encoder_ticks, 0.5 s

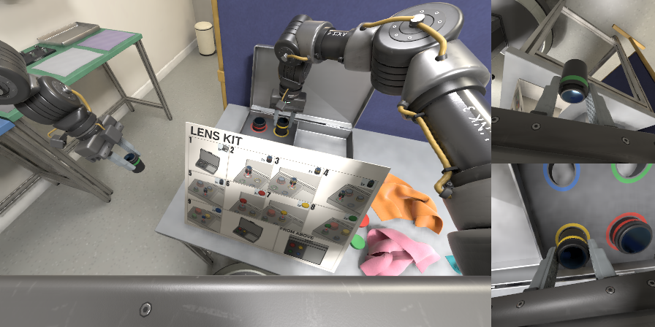R joints 101 5 -118 58 -72 24 156, 649 -137 77, 0 0 -100, 21 98 0, 43. L joints 119 60 -121 120 -61 20 61, 441 323 123, 0 -34 -94, 100 0 0, 37. Torso joints 662. Base. Head 0 54. Camera 124 0 548, 58 0 -81, 0 -100 0
3201,2102,703,2703,1226,2319,3824,43,3401,2736,669,3414,1357,2270,2743,37,662,0,0,2048,2049,2665

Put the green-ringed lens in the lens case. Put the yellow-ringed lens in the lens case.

3197,2101,698,2698,1232,2320,3822,33,3401,2736,669,3414,1357,2270,2743,0,662,0,0,2048,2049,2665
